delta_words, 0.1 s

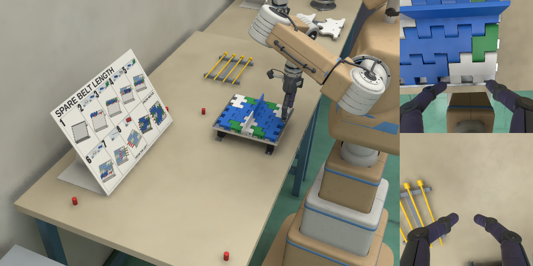R 303 828 1645, 0 100 0, 79 0 -62, 24, tips 0 -21 146, 0 20 146. L 305 886 1272, 0 100 0, 41 0 91, 63, tips 0 40 146, 0 -40 146. Base. Camera 1830, 0 61 79, 100 0 0

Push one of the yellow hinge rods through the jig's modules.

R right 0 tipaway 0 open 1t500500500i500500500 L left 1 up 14 tipaway 0 open 1t500500500i500500500
